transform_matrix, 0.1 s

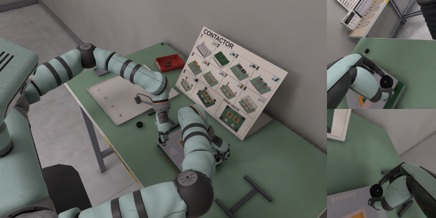R 624 -149 918, 1 0 -100, 65 -76 0, 21, tips 12 16 105, 13 63 106, 6 37 57. L 503 14 918, 0 0 -100, 27 96 0, 19, tips 13 -17 104, 13 -61 105, 6 -38 53. Base. Camera 211 -488 1647, 36 61 -70, 86 -51 0
right matrix: 0.760 0.650 0.005 0.624 0.650 -0.760 -0.002 -0.149 0.003 0.005 -1.000 0.918; gripper: 0.021; thumb: 0.012 0.016 0.105; index: 0.013 0.063 0.106; middle: 0.006 0.037 0.057
left matrix: -0.964 0.267 -0.004 0.503 0.267 0.964 0.001 0.014 0.004 0.000 -1.000 0.918; gripper: 0.019; thumb: 0.013 -0.017 0.104; index: 0.013 -0.061 0.105; middle: 0.006 -0.038 0.053
base: 0.000 0.000 0.000

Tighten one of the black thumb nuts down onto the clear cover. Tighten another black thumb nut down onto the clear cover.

right gripper: 0.023; thumb: 0.012 0.015 0.105; index: 0.013 0.064 0.106; middle: 0.006 0.037 0.062
left gripper: 0.022; thumb: 0.013 -0.016 0.104; index: 0.013 -0.063 0.105; middle: 0.006 -0.037 0.057
